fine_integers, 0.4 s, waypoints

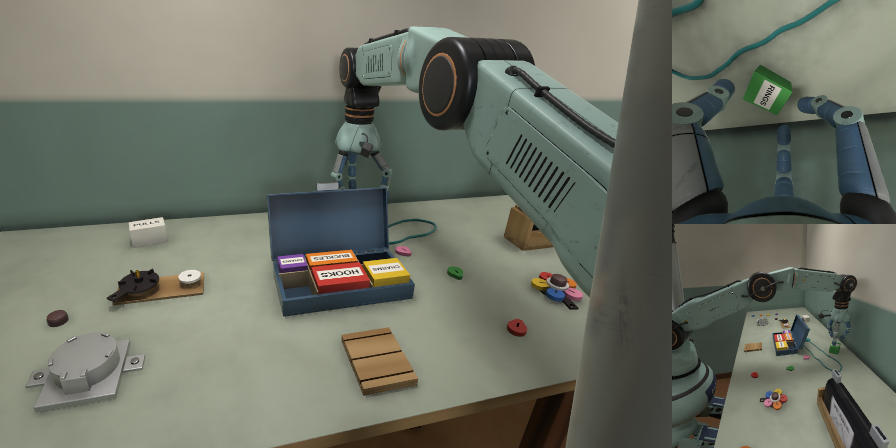R 662 -7 71, 0 -1 -100, 66 75 0, 64, tips 0 -68 146, 23 13 147, -22 13 147. Base. Camera -95 313 386, 84 -31 -44, -33 -94 4
66240,-745,7060,11034,29358,-86,6391,0,-6758,14649,2306,1329,14697,-2223,1282,14704,0,0,0

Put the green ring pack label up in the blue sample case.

66241,-744,6962,11034,29357,-87,5950,0,-6784,14645,2055,1206,14627,-2025,1157,14638,0,0,0
